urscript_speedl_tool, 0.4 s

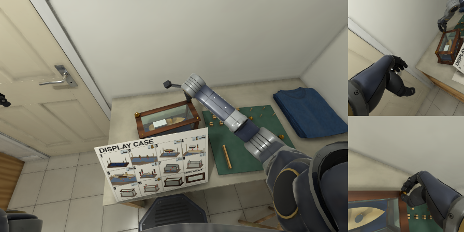R 75 597 501, 0 100 1, 18 -1 98, 7, tips 15 36 123, 23 57 125, 6 58 123, -10 41 58, -21 40 53. L -458 318 210, 8 98 19, -36 21 -91, 66, tips 15 -6 125, 21 -87 125, 4 -87 125, -12 -88 122, -27 -89 109. Base. Head -9 56. Camera 1577, 0 83 55, 100 0 0

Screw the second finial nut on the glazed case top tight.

speedl(in_tool([0.000, 0.004, -0.007, -0.01, 0.01, 1.67]), a=5) # right
rq_move(254) # right
set_thumb([-0.001, -0.014, 0.006]) # right
set_index([0.001, 0.006, 0.003]) # right
set_middle([-0.001, 0.007, 0.004]) # right
set_ring([0.000, 0.003, -0.005]) # right
set_little([0.000, 0.000, 0.000]) # right
speedl(in_tool([-0.001, 0.000, 0.001, 0.00, 0.00, 0.00]), a=5) # left
rq_move(80) # left
set_thumb([0.000, 0.000, 0.000]) # left
set_index([0.000, 0.000, 0.000]) # left
set_middle([0.000, 0.000, 0.000]) # left
set_ring([0.000, 0.000, 0.000]) # left
set_little([0.000, 0.000, 0.000]) # left
set_base([0.000, 0.000, 0.000])
set_head([0.00, 0.00])
